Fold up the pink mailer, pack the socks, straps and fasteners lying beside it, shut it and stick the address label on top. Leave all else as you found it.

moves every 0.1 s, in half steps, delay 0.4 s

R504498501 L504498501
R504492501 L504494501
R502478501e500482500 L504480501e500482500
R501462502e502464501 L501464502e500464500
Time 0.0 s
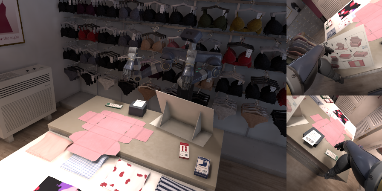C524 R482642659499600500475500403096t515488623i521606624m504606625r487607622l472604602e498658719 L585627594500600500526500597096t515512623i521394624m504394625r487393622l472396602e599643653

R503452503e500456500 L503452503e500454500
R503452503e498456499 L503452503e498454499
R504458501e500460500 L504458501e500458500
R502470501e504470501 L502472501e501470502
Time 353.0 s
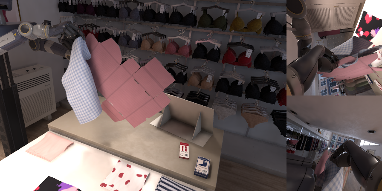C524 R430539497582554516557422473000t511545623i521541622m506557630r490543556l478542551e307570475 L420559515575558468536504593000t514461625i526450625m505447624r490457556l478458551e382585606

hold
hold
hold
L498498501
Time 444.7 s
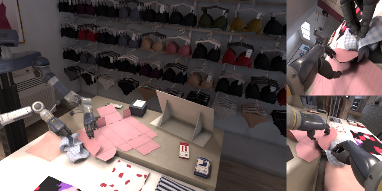C524 R394691513537591520572486432000t519565617i525568625m504564624r490543556l478542551e294667476 L433692515539587469488538592060t515491624i525412625m506419625r490460566l479461559e369678616

L512498510499474525500m500492500e510482488
R498500501 L508498507496474526500t500505500i498504500m501489500
L505498504496476528500m500496500r501500500
L505500504496476528500t500505500i499499501m500496500
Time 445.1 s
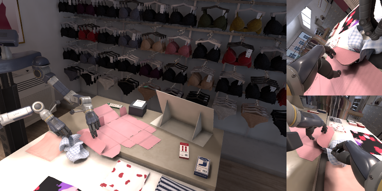C524 R394691513537591520572486432000t519566617i525568625m504563624r490543556l478542551e294667476 L437692518532592476467534588057t515488624i525413625m506420625r490460566l479461559e370677614

L508502502496476528500i499498501m500500501
L507502504494476527500t500504500i499495500m500498500
L505500504494476527500i499495500m500499500
L507500504496476528500t500504500i499493500m500497500
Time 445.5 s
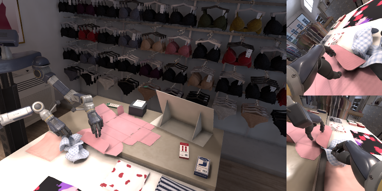C524 R394691513537591520572486432000t519566617i525568625m504562624r490543556l478542551e294667476 L438692519517596478444528578066t515493624i524415625m506410625r490460566l478461559e371674611

L507504504496478528500i499494500
L503512503494484525500
L501524502494492525500
L499528502496496520500
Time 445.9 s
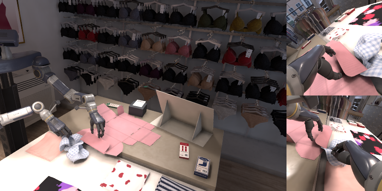C524 R394691513537591520572486432000t519566617i525568625m504562624r490543556l478542551e294667476 L439692519501597475426517565074t515498624i523409626m506408625r490460566l479461559e372671608

L498522501
L496518501i500501500
L496520501502502501500
L496522501i500502499
